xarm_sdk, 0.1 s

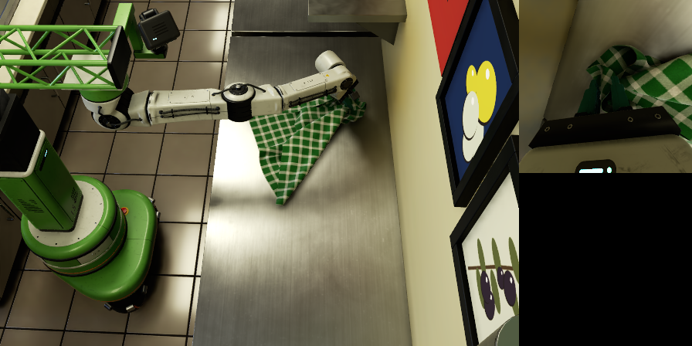R 1064 243 938, 40 13 -91, -63 -68 -38, 24. Camera 871 -966 2339, -7 54 -84, 100 6 -5
arm.set_servo_cartesian([1064.2, 243.4, 938.5, -157.2, -10.9, -47.4])
arm.set_gripper_position(214)

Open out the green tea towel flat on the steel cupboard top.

arm.set_servo_cartesian([1052.0, 219.8, 962.8, -158.8, -11.3, -44.8])
